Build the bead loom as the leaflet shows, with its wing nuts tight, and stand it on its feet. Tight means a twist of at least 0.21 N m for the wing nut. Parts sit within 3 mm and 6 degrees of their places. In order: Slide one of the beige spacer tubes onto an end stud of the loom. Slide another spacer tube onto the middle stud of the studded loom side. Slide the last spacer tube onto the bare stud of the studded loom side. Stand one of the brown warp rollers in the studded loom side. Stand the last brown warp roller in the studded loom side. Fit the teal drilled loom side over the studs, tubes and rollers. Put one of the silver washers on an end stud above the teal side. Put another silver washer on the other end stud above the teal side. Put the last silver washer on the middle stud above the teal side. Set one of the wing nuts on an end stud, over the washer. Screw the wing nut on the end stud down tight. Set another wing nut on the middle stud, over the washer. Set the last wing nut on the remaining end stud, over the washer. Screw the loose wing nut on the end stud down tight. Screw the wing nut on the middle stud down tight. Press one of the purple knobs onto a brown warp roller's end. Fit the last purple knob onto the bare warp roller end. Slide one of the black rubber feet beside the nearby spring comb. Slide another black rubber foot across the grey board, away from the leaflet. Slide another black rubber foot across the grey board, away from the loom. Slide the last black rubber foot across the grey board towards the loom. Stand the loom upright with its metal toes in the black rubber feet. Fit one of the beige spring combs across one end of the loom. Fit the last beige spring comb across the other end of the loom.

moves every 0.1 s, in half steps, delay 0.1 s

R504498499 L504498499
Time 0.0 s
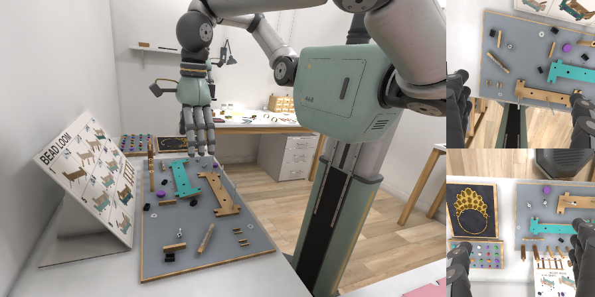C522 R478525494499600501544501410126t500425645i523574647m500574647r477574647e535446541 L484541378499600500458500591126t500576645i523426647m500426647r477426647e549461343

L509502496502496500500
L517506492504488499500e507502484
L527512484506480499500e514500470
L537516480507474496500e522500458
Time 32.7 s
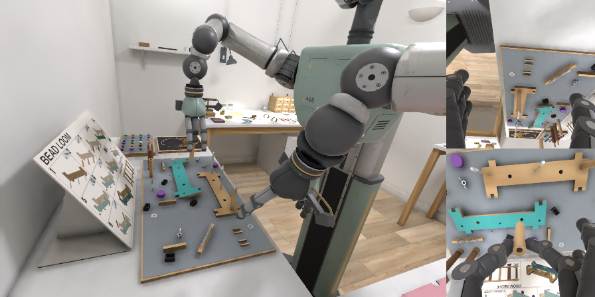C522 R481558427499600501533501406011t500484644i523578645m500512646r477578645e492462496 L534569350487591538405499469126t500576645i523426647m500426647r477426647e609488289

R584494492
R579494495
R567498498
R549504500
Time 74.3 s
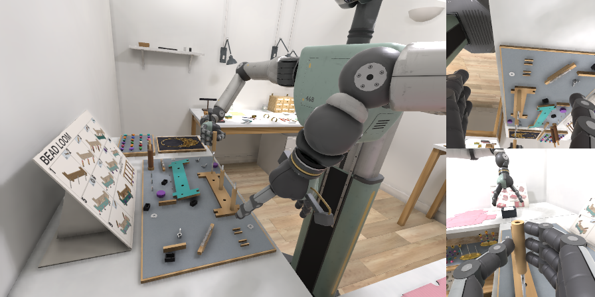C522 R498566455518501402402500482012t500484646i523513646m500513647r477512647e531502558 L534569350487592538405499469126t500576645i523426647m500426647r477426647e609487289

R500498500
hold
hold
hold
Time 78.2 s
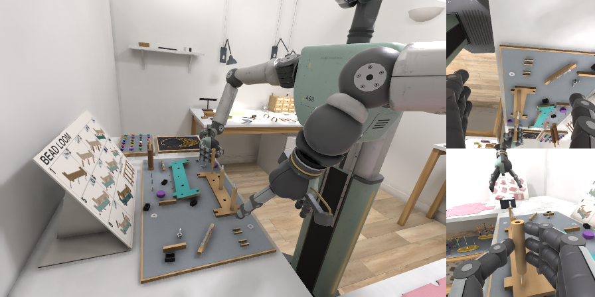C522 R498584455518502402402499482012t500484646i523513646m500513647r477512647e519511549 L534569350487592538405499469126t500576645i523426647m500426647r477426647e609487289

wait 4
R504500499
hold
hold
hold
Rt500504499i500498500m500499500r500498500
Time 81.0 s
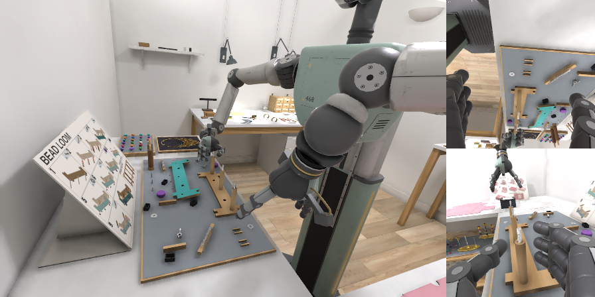C522 R497583460519503402402499481034t500473645i523525647m500525647r477525646e522510551 L534569350487591538405499469126t500576645i523426647m500426647r477426647e609487289

R481482535508496507500
R475474524515492511500
R470470515519488514500
R471468506522486518500
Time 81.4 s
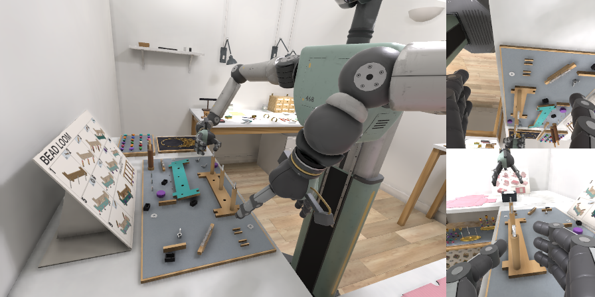C522 R492580465522511403403495477034t500473645i523525647m500525647r477525646e525506555 L534569350487592538405499469126t500576645i523426647m500426647r477426647e609487289

R468464503525484519500
R466464505525484519500
R466466505527484519500
R466466505527484519500
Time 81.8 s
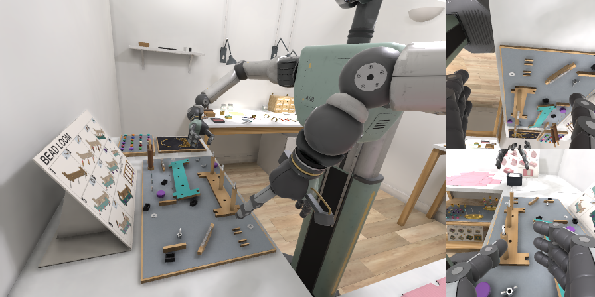C522 R484572467530534411408485464034t500473645i523525647m500525647r477525646e528500556 L534569350487592538405499469126t500576645i523426647m500426647r477426647e609487289

R466466503527484519500
R467470501527484519500
R467474499527484521500
R467480499527484521500
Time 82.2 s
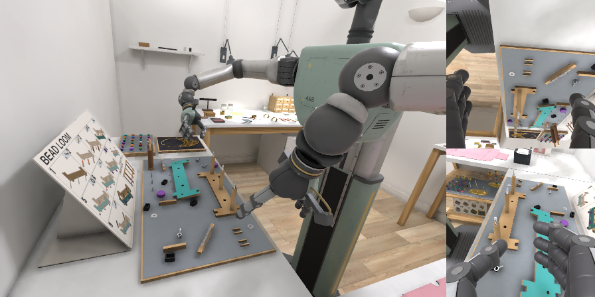C522 R476567468533555423416480450034t500473645i523525647m500525647r477525646e521499553 L534569350487592538405499469126t500576645i523426647m500426647r477426647e609487289

R469484499527484519500
R469486497527484519500
R469488497527484521500
R465488497527484521500
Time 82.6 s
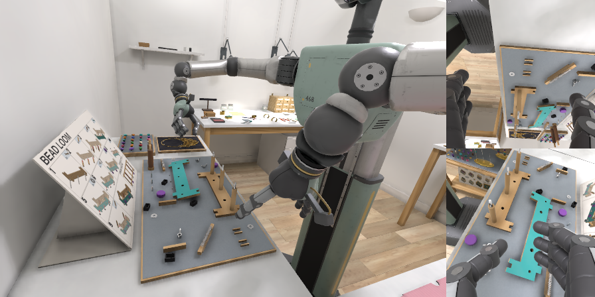C522 R470565468532571437424479439034t500473645i523525647m500525647r477525646e515497548 L534569350487592538405499469126t500576645i523426647m500426647r477426647e609487289

R467488499527484519500e458470456
R467490499527484519500e460464456
R467488497527484521500e464462457
R469490497527486521500e468462456
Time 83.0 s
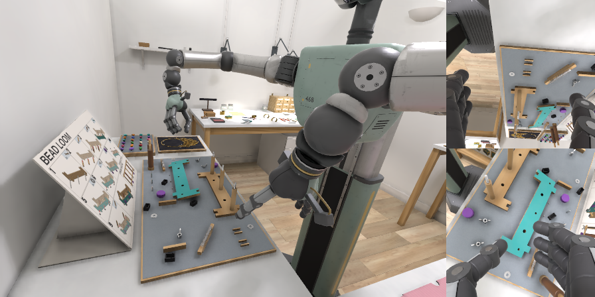C522 R462563468527586456435482426034t500473645i523525647m500525647r477525646e506492539 L534569350487592538405499469126t500576645i523426647m500426647r477426647e609487289

R469488497525486521500e469460453
R469488497525484519500e471458453
R469488497527484521500e475454450
R469490497527486521500e479454451
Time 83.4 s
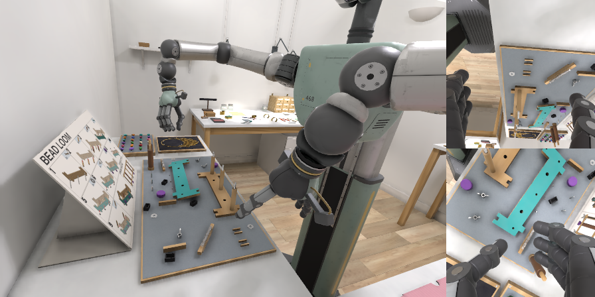C522 R453561468516596479448490415034t500473645i523525647m500525647r477525646e499481528 L534569350487592538405499469126t500576645i523426647m500426647r477426647e609487289

R471490496525486521500e481456451
R471490498525484519500e483462452
R477492499520488516500
R483492498515492513500
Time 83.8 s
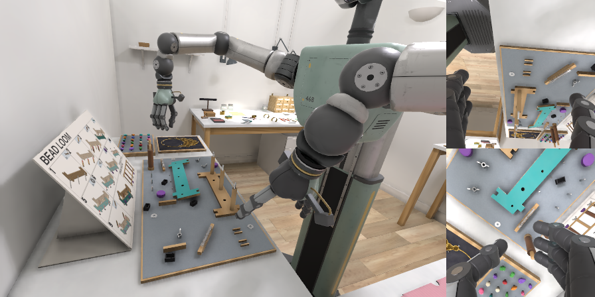C522 R446560468503600497458499409034t500473645i523525647m500525647r477525646e496473520 L534569350487591538405499469126t500576645i523426647m500426647r477426647e609487289

R491494498508494508500
hold
R502500502500500500500
hold
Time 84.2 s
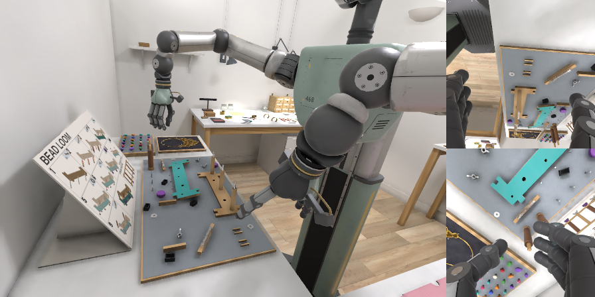C522 R444559468500600501460501408034t500473645i523525647m500525647r477525646e496472518 L534569350487591538405499469126t500576645i523426647m500426647r477426647e609487289

hold
R502498500t500495502i500508502m500505501r500508502
Rt500482505i500530503m500519504r500523504
Rt500465504i500558495m500536503r500554497
Rt500459500i500564483m500542499r500562487
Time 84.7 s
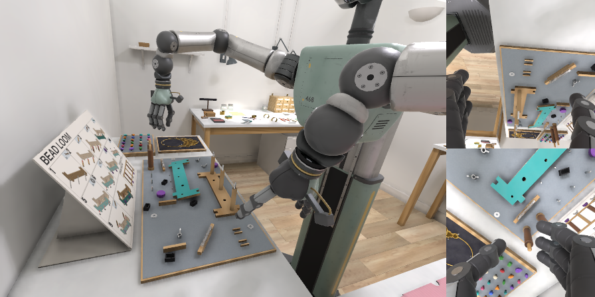C522 R444559468500600501460501408053t500465648i523542650m500536650r477539650e496472518 L534569350487591538405499469126t500576645i523426647m500426647r477426647e609487289

Rt500465496i500548480m500532496r500547484
Rr500522488
Rt500489496i500511492r500509493
Rm500502499r500507495
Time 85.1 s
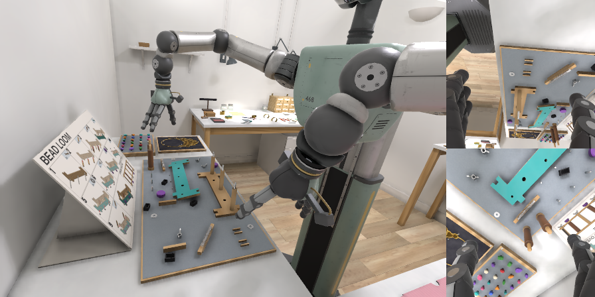C522 R444559468500600501460501408126t500427647i523600632m500573647r477592638e496472518 L534569350487591538405499469126t500576645i523426647m500426647r477426647e609487289

Rt500499499m500499500r500511491
R502500498t500503499m500496499
R499502496t500507499m500492499
R494504493t500509499m500491499r500502498
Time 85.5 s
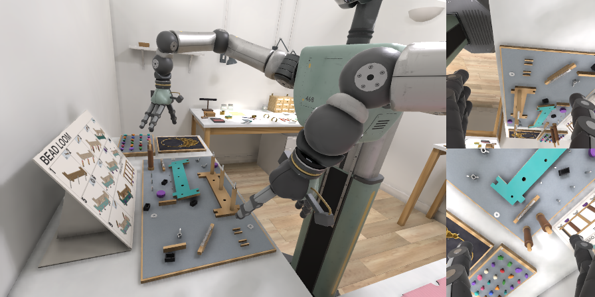C522 R444560468500600501460501408125t500428646i523603629m500570647r477602630e495472517 L534569350487591538405499469126t500576645i523426647m500426647r477426647e609487289

R492504492t500510500m500490500
R492504490t500509500m500490500
R492504490t500508500m500489500
R490506490t500507500m500489500
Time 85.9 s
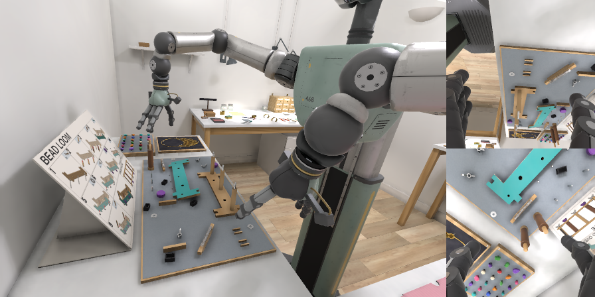C522 R442561466500600501460501408105t500437645i523603629m500560647r477602629e494472515 L534569350487591538405499469126t500576645i523426647m500426647r477426647e609487289

R490508490t500506499m500489500
R489506488t500506499m500488500
R491506488t500507499m500488500
R492506490t500508500m500488500
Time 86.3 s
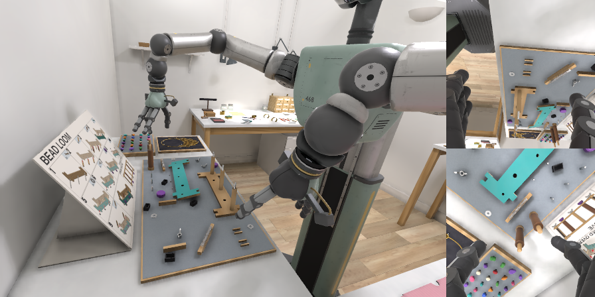C522 R440562464500600501460501408084t500445645i523603629m500546646r477603629e492473511 L534569350487591538405499469126t500576645i523426647m500426647r477426647e609487289

R492508490t500509500m500488500
R492508490t500509500m500488500
R492506490t500509500m500489500
R494504489t500509500m500495500
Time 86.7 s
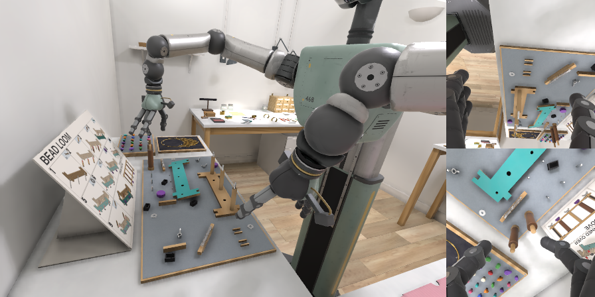C522 R437565461500600501460501408058t500455645i523603629m500531647r477603629e490474507 L534569350487591538405499469126t500576645i523426647m500426647r477426647e609487289

R494506489t500510500m500496500
R494510493t500511500
R495512495t500512500
R497514497t500501500m500496500
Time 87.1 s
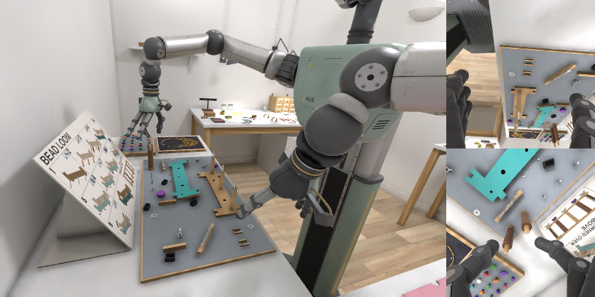C522 R435567459500600501460501408043t500465645i523603629m500526647r477603629e489475504 L534569350487591538405499469126t500576645i523426647m500426647r477426647e609487289

R499514496t500503499i500497502m500492498r500495504
R500516498t500502500i500500499m500501500r500499500
R498516498t500505500i500501499m500503500r500501499
R498516498
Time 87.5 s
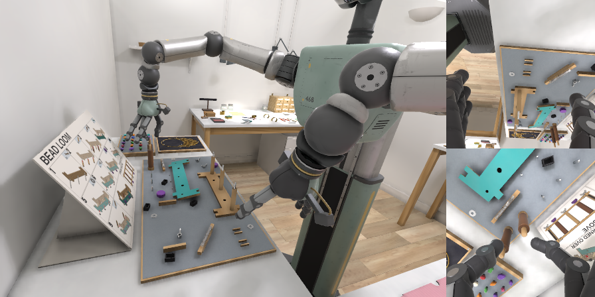C522 R434570458500600501460501408034t500469645i523600631m500521646r477600631e489477503 L534569350487591538405499469126t500576645i523426647m500426647r477426647e609487289

R500516498t500501500i500500501m500497500r500501500
R500516498i500500501m500501500r500501500
R500514498t500501500
R500510498
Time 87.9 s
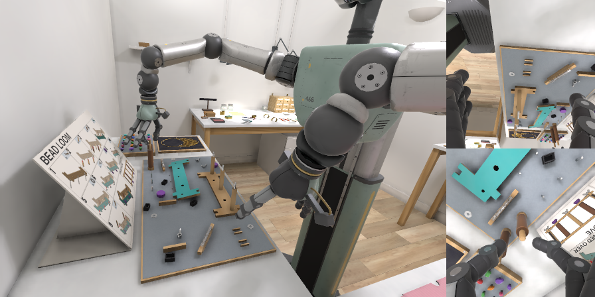C522 R433574457500600501460501408034t500471645i523602630m500523646r477603629e488479502 L534569350487591538405499469126t500576645i523426647m500426647r477426647e609487289

R502508498t500502500i500501499e497500484
hold
hold
hold
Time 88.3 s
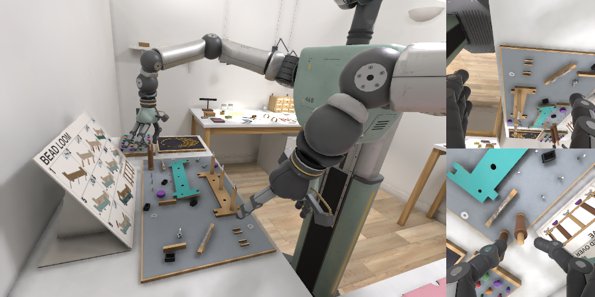C522 R433576457500600501460501408035t500473645i523602629m500525646r477601630e488479500 L534569350487591538405499469126t500576645i523426647m500426647r477426647e609488289

hold
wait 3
R500498502
hold
hold
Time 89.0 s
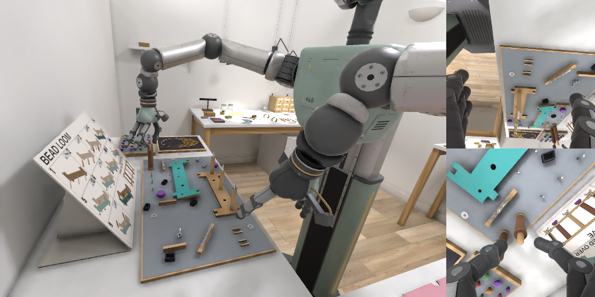C522 R433576457500600501460501408034t500473645i523603629m500525646r477601630e488479501 L534569350487591538405499469126t500576645i523426647m500426647r477426647e609487289

hold
R504506501500496500500
R504514501500490500500
R502524500500482500500
R502528500500478500500
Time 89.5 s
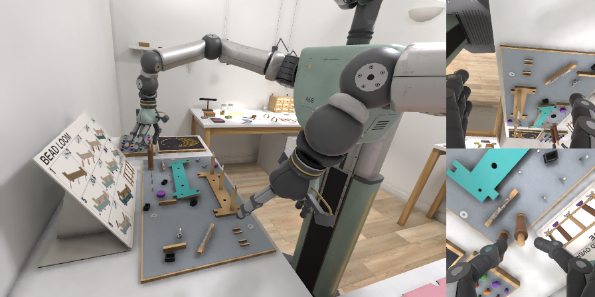C522 R433578457500600501465501406034t500473645i523603629m500525646r477601630e487480500 L534569350487591538405499469126t500576645i523426647m500426647r477426647e609487289

R502530502500480500500
R502528502500482502500
R502524502500488502500e495522495
R504520501500494500500e495524495
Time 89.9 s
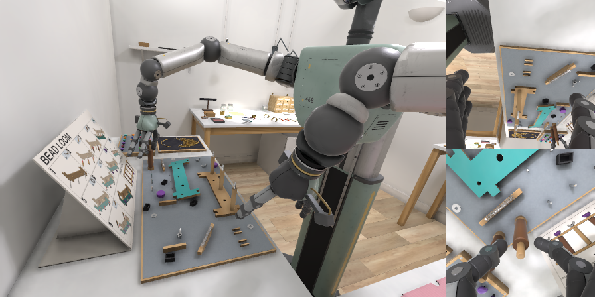C522 R433585457500600501479501402034t500473645i523603629m500525646r477601630e486484499 L534569350487591538405499469126t500576645i523426647m500426647r477426647e609487289

R502514502e497516495
R502508502e496510493
R502502500
hold
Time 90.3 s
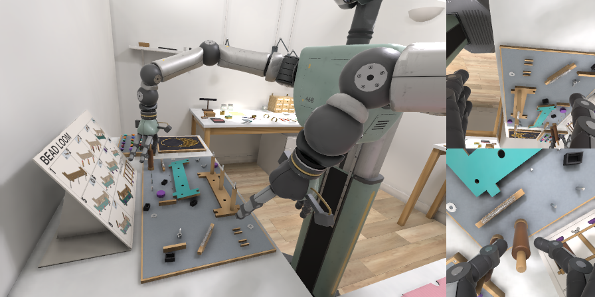C522 R433588457500600501480501402034t500473645i523603629m500525646r477601630e486486499 L534569350487591538405499469126t500576645i523426647m500426647r477426647e609487289

hold
hold
Rt500501500m500499500r500501499
Rt500505500m500496500
R502498502
